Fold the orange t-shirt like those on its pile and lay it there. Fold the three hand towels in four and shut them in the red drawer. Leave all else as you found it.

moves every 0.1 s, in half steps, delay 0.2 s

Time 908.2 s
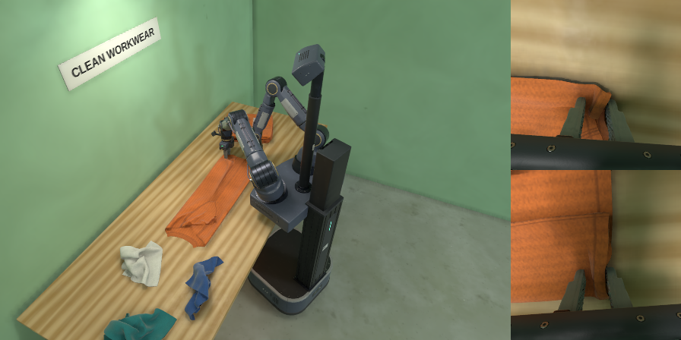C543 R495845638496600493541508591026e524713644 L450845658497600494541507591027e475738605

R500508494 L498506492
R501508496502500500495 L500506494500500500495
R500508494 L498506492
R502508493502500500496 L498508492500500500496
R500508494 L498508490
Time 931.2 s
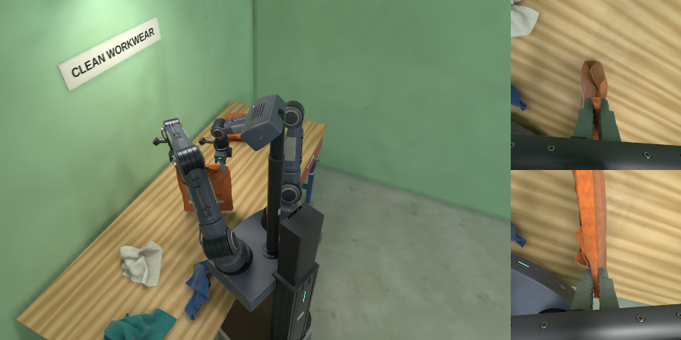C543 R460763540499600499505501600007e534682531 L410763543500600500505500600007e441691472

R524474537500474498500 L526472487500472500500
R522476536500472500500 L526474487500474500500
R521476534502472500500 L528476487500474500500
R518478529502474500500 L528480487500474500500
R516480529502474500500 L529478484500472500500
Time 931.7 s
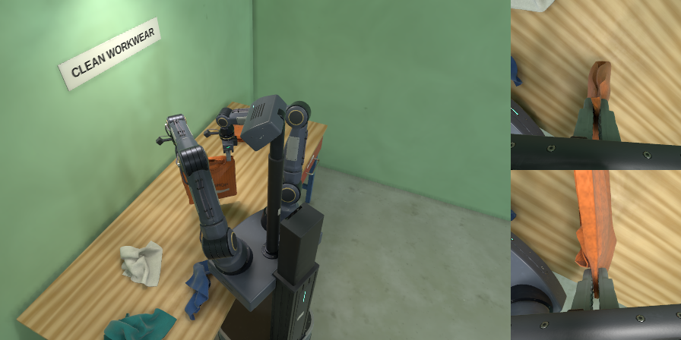C543 R466756550499600499481500598007e541682532 L416756540500600500482500598006e445688468

R515480527500472500500 L529476484500472500500
R515478527500472500500 L533478483500472500500
R513478526500472500500 L533478483500472500500
R511480526502474500500 L533480483500474500500
R511480526502472500500 L534480481500472500500
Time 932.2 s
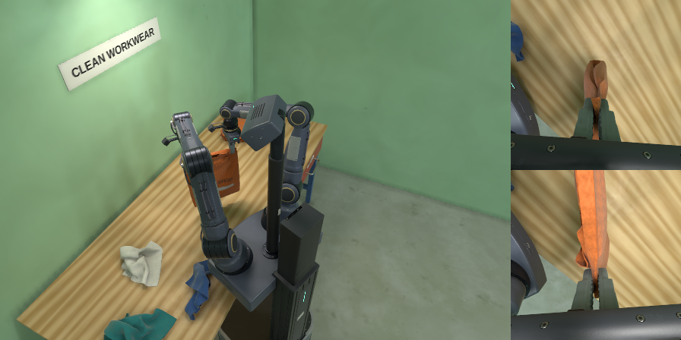C543 R470751558500600500458500591006e543682532 L423751537500600500459500591006e450685464

R510482524500472500500 L536484480500472500500
R509484520500474500500 L536484480500474500500
R509486518500474500500 L534488481498474500500
R509488518502472500500 L534488481500472500500
R506490517502472500500 L537490482500472500500
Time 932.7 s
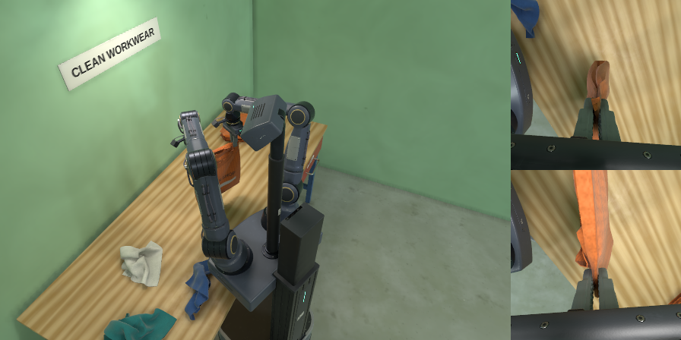C543 R472747564500600500438500579006e544683533 L432747533500600500438500579006e454682458

R504490515502472500500 L539490484500472500500
R503492514500474500500 L537490484500474500500
R502492516500474500500 L538492486500474500500
R502492514500472500500 L540492486500472500500
R501494512500474500500 L540494486500474500500
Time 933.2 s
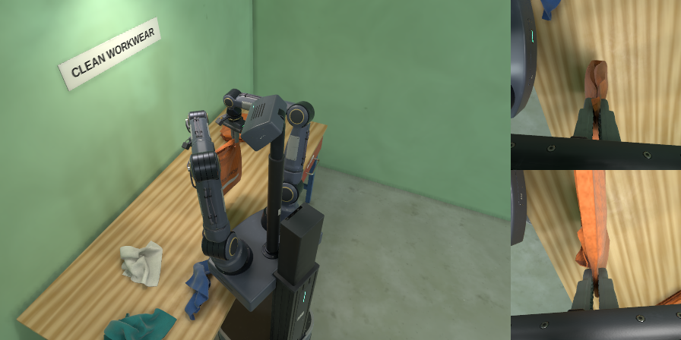C543 R473745569500600500421500562006e543683533 L441745529500600500421499562006e458681453

R501496510500476500500 L536494487500476500500
R498496507502480500500 L530496488500480498500
R497498505502484500500 L523496492500484498500
R499498502500488502500 L517498494500488500500
L509498496
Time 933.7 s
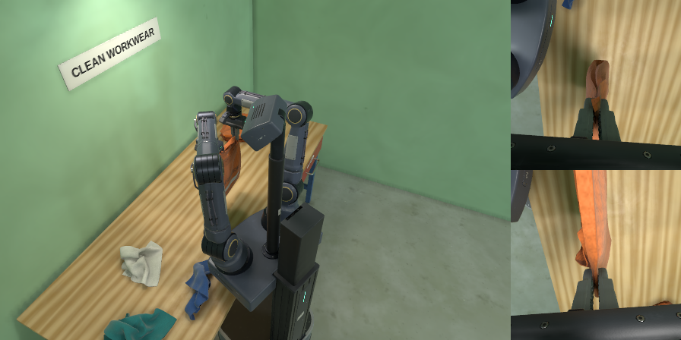C543 R473744573500600500410500544006e542683534 L450744527500600500410500544006e461680449

hold
hold
hold
hold
hold
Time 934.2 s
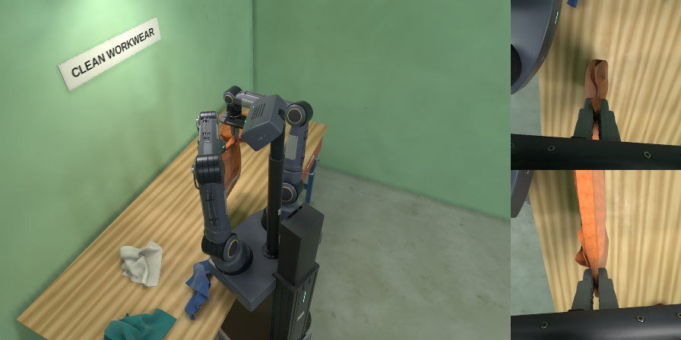C543 R473744573499600500409500541006e541683535 L452743527500600500409500541006e462680449

L500498494
R499498496
hold
hold
hold
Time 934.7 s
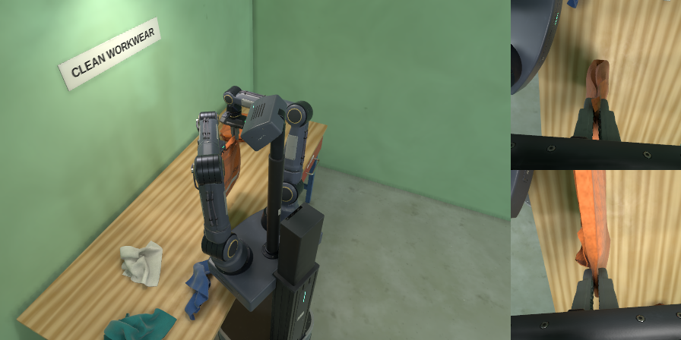C543 R473744573499600500409500541006e541683535 L452743526500600500409500541006e462679448

hold
hold
hold
hold
hold
B500499500
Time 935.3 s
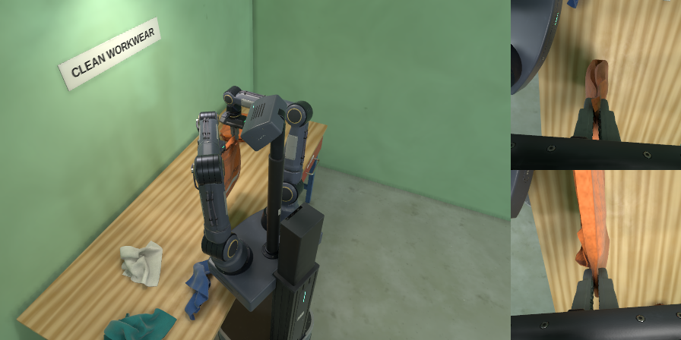C543 R473744573499600500409500541006e541683535 L452743526500600500409500541006e462679448

B501495501
B503489503
B504483505
B506477506
R504498501 B507472507
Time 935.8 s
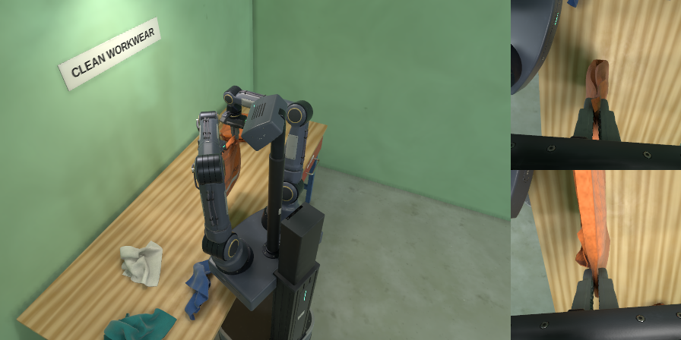C543 R473744574499600500409500541006e542683536 L452743527500600500409500541006e463679450

B508466508
B509461510
B511455511
B512452512
B514446513
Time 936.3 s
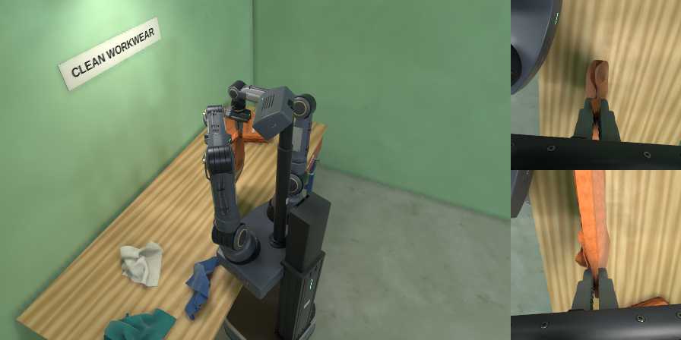C543 R478743587499600500408500538006e548683551 L458743539500600500408500538006e471679462

B515442515
B516438516
B516436516
B517432516
B518429517
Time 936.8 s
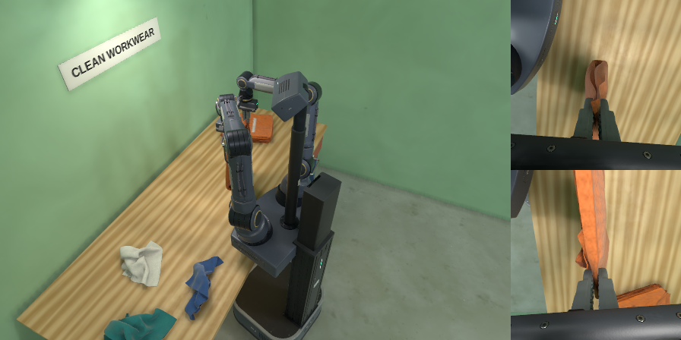C543 R486744611499600500406500534006e557683578 L469743562500600500406500534006e485679485

B519427518
B519427519
B520425519
B519425519
B520423519
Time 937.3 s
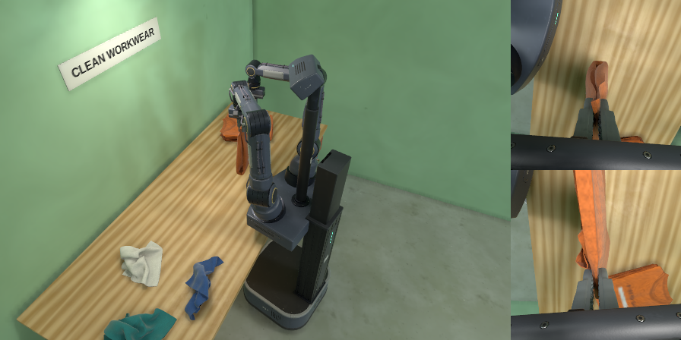C543 R495744641499600500404500528006e568683613 L481743592500600500404500528006e502679517

B519424519
B520424519
B519427518
B518429518
B517431518
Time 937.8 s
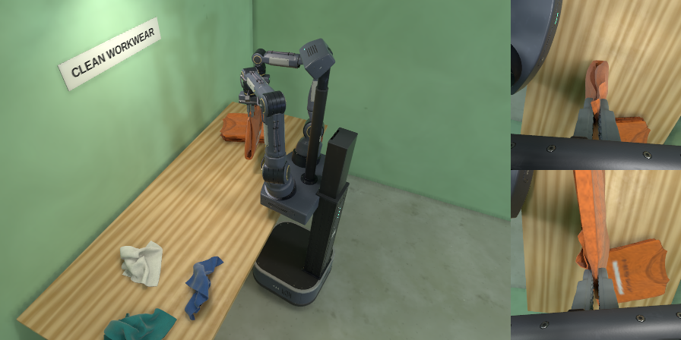C543 R502744675499600499402500521006e577683652 L491743625500600500402500521006e517679551

B517433517
B517435516
B516438515
B515443514
B514447513
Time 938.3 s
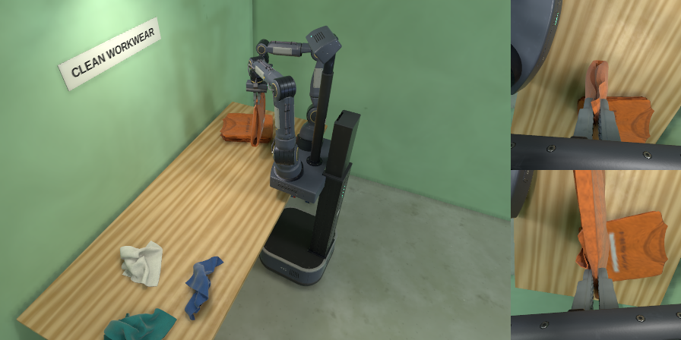C543 R507744706499600499401499515006e583683688 L499743656500600500401500515006e529679583

B512452512
B510456511
B509461510
B509466509
B507472507
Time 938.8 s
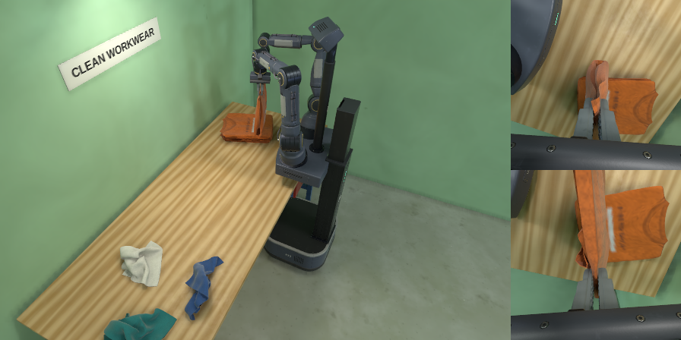C543 R509744730499600499401500510006e586683715 L503743679500600500401500510006e537679608

B506477506
B504483504
R503498495502498500500 B503489503
hold
R501498496
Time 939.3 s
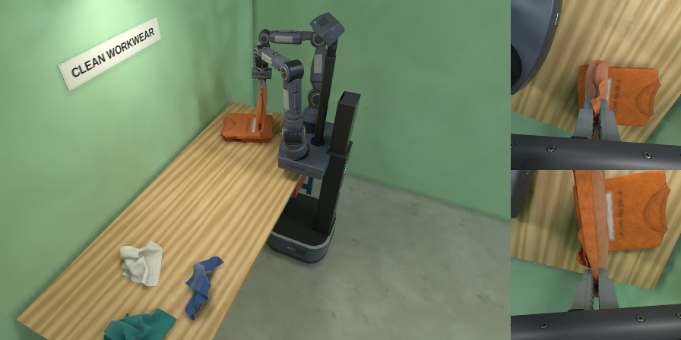C543 R509744742499600499400499508006e587683729 L505743691500600500400500508006e541679621

hold
hold
hold
R502498500500500500500
hold
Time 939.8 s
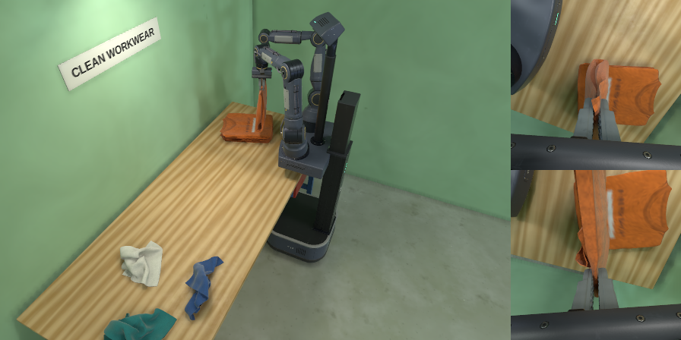C543 R509744743500600500400500507006e587683730 L505743692500600500400500508006e541679622

hold
hold
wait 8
R504498499 L504498499
R520500505 L520500507
R539500515 L541500516
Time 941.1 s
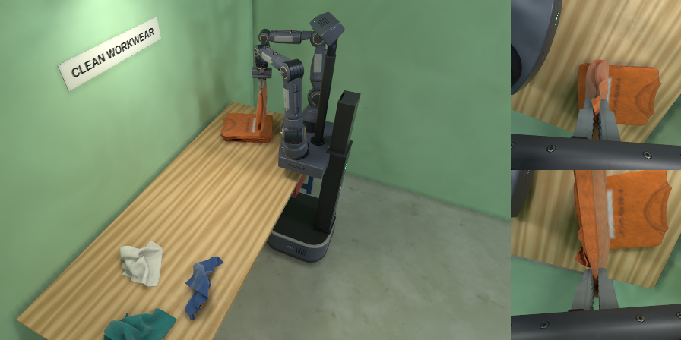C543 R509744743500600500400500507006e586683730 L505743692500600500400500508006e541679622

R556502525500498500500 L558502524500498500500
R561506528 L563506527
R557512529 L563512529500498500500
R550516526500498500500 L556516527500498500500
R541520523 L545520522
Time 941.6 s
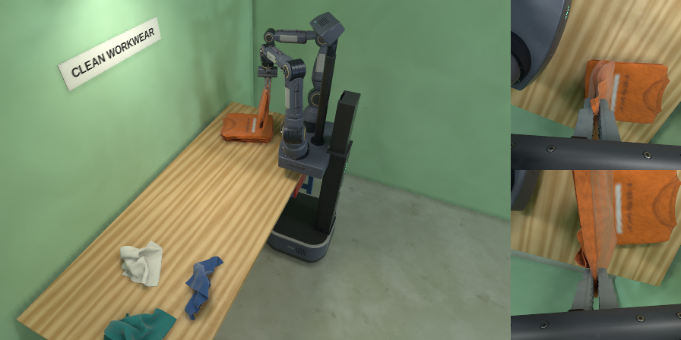C543 R519745747500600500400500507006e595683730 L515744697500600500400500507006e544680624

R532524519 L533524516500498500500
R519526510502498500500 L521526511
R509530504 L510530506502498500500
R496538501 L494538501
R481546499 L481548499
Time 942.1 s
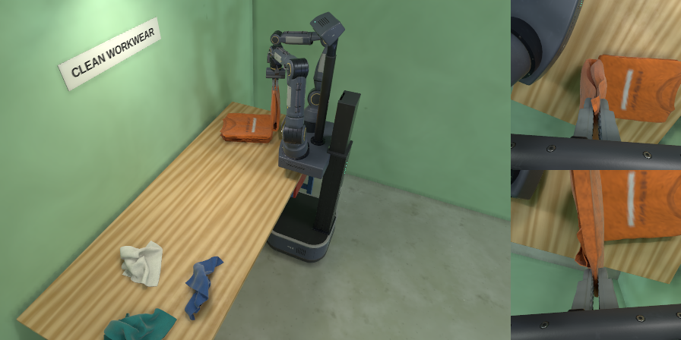C543 R528751753500600500400500506006e602684729 L525750703500600500400500506006e548680628

R468546498 L469546500
R461540500 L463538499
R456532499 L456532499
R452526500 L452528498
R449522501 L448524499
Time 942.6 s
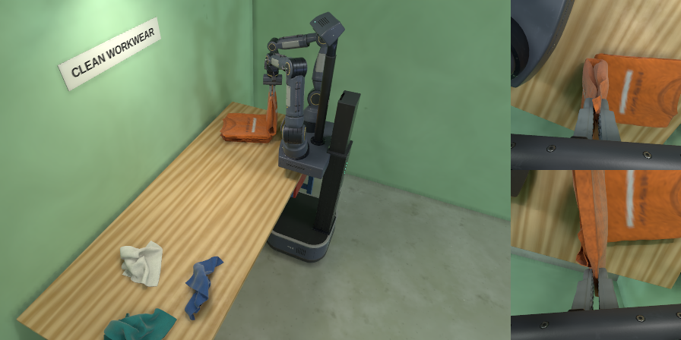C543 R523762754500600500400500506006e595683730 L520761703500600500400500505006e546681632

R449522501 L448524499
R451524500 L448526499
R451528500 L451528500
R452530500 L452530500
R454530499 L452530500
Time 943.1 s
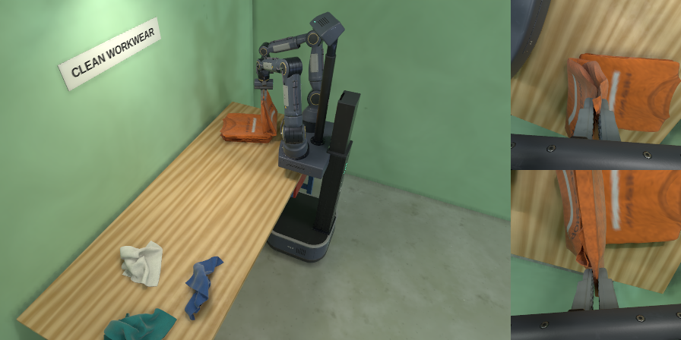C543 R509769755500600500400500505006e580685733 L507768704500600500400500506006e540683638

R454532499 L452532500
R454532499 L453532502
R452534500 L454534499
R455532501 L456532499
R455534501500498502500 L456534499500498502500
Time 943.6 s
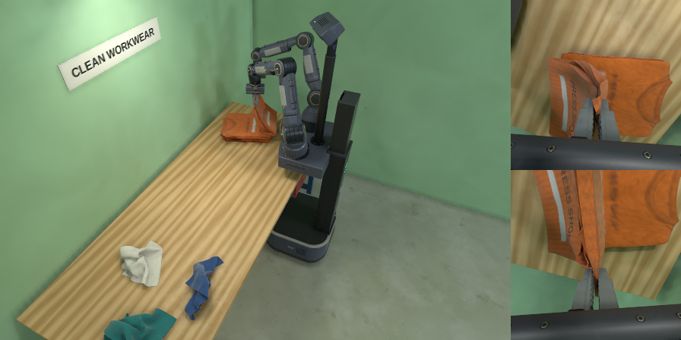C543 R497777755500600500400500506006e567689735 L494777705500600500400500506006e534687645

R455536501501498504500 L457534501
R457536501501500504500 L459536500501500504500
R456536499501500504500 L456536499501500504500
R456534499 L456538499
R456534499501500504500 L456538499499500502500
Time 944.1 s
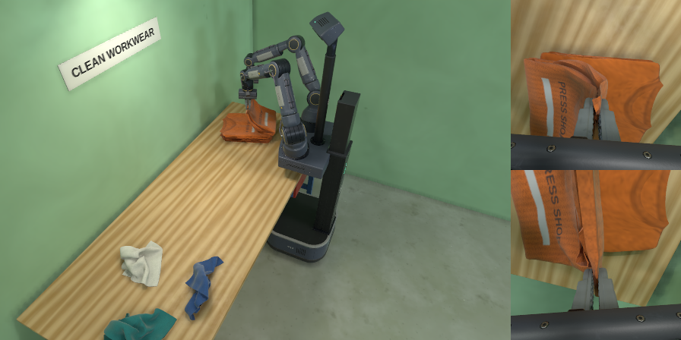C543 R485787756499600500400499505006e555694737 L483786705499600500400499505006e527691651

R459536500 L459538500501500504500
R461538500501500504500 L459538500
R461540502 L461538500501498504500
R459540502499498504500 L459538500
R461540502e459536500 L461538500501500504500
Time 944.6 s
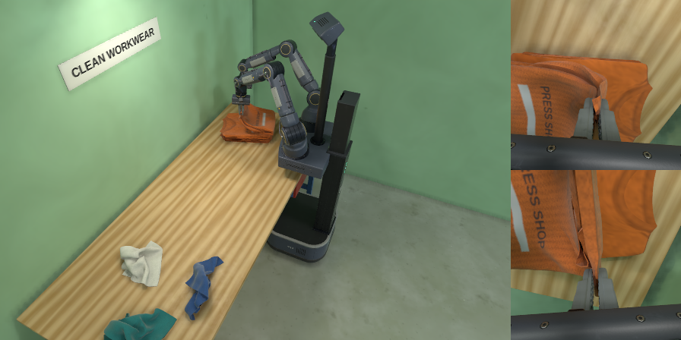C543 R474796756497600500400497506006e544702738 L471796706497600500400497506006e520698656

R463540501501500504500 L461540500501500504500
R463542499 L462542497
R465542499501500504500 L465542499501500504500
R465542499 L467542500
R467542498501498504500 L469544500
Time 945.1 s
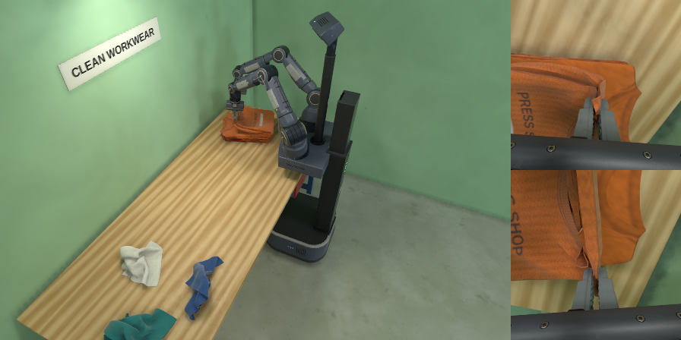C543 R464807757495600500400495506006e534711739 L461807706495600500400495505006e512705661

R469546500 L469546500500500502500
R471546501501500504500 L470548497499498504500
R477542500 L475542500
R481534499 L480536501
R485526500 L485526500
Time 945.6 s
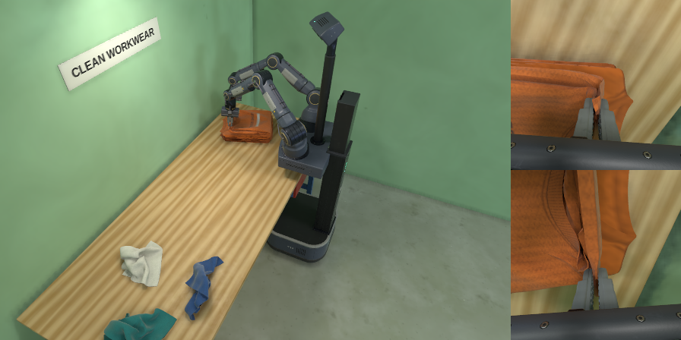C543 R455820757493600500400493505006e526722739 L452819707493600500400493505006e506714665

R490520501500498502500 L489520499
R496510499 L496510499
R500504498500500502500 L500504498500500502500
hold
hold
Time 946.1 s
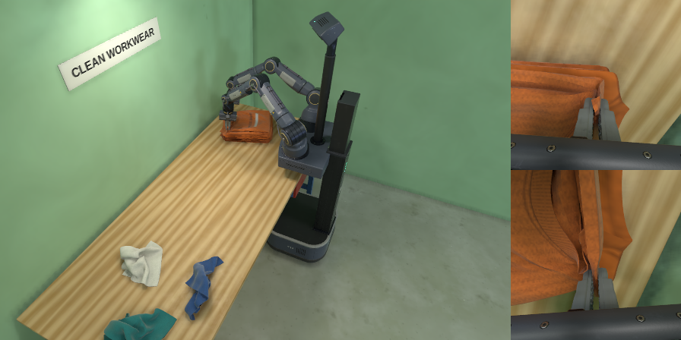C543 R451826758492600500400492505006e522728740 L449826707492600500400492505006e502720667

hold
R500508500 L500506498
R500512500500500500507 L499512496500500500507
R500514498 L499514496
R501512498500500500516 L501510498500500500516
R502510500500500502500 L500508498500500502500
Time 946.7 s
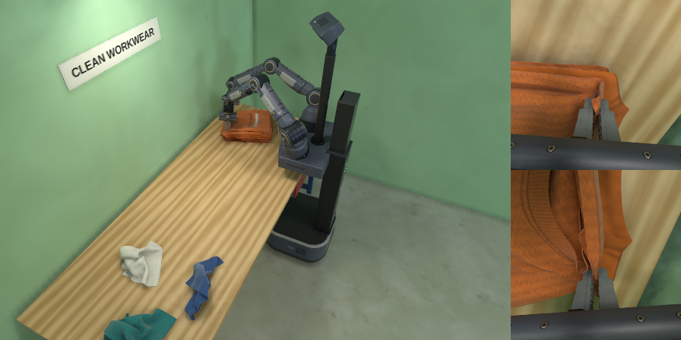C543 R451827758491600500401491505006e522729740 L448827707492600500400492505006e502720668

R500504498501500504504 L500508498501500504515
R494504500500500506500 L493504498500500506500
R487504499500500506500 L487504499500500506500
R475506500500500508500 L475506500500500508500
R463506499501500510497 L465506499501500510500
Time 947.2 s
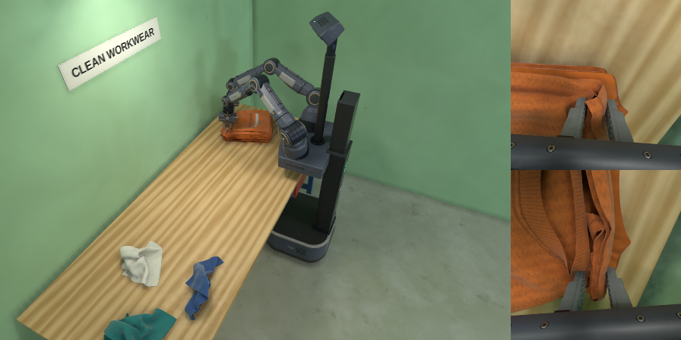C543 R450829758489599501401489506026e522730740 L447828707489599501401489505026e502721668

R458508498501500512509 L458506498501500512500
R456510499502500514500 L454510499502500514500
R456510499500500516500 L452512498500500516500
R454512499501500518500 L452514498501500518500
R455514501501500518500 L454514497501500518500
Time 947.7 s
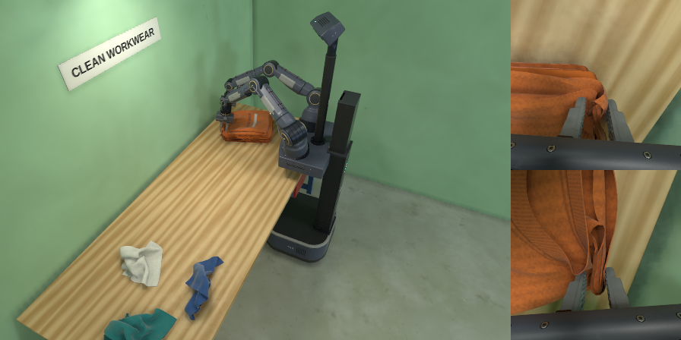C543 R442829758482598501402482506024e520734740 L440828708482598502402482505026e501724669

R457514501503500518500 L456514497501500518500
R465502501502500516500 L464504497498500517500
R477486498501500512500 L474488496500498515500
R497460497500500508500 L493464496
R514436497 L511444495500500506500
